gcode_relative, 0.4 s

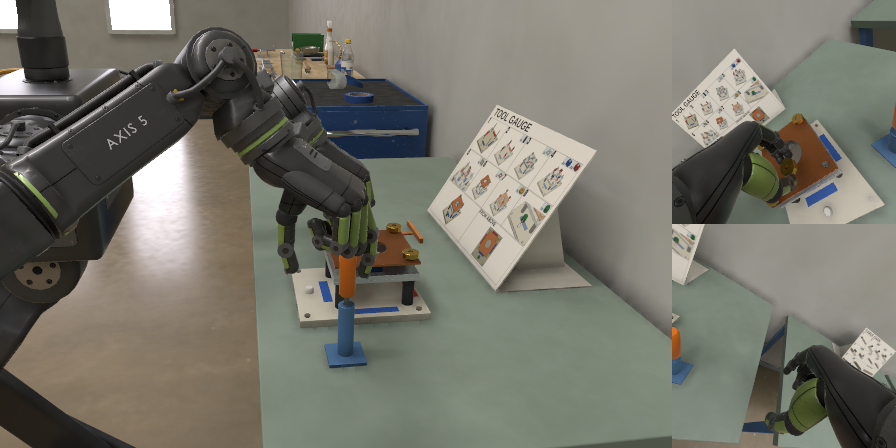R 394 -402 248, 1 0 -100, 97 -26 1, 41, tips 15 9 124, 15 85 126, 7 44 74, -10 40 66, -22 39 60. L 470 -47 154, -1 1 -100, -100 0 1, 21, tips 14 -28 124, 23 -63 125, 6 -63 126, -10 -43 56, -22 -42 51. Base. Camera 318 -952 517, 14 92 -37, 99 -14 2

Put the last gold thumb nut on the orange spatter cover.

T1 G91 G1 X0.0 Y0.0 Z0.0 A0.0 B0.0 C0.0 S40.5
T2 G91 G1 X-10.2 Y-41.6 Z-15.8 A0.0 B0.0 C0.0 S6.1
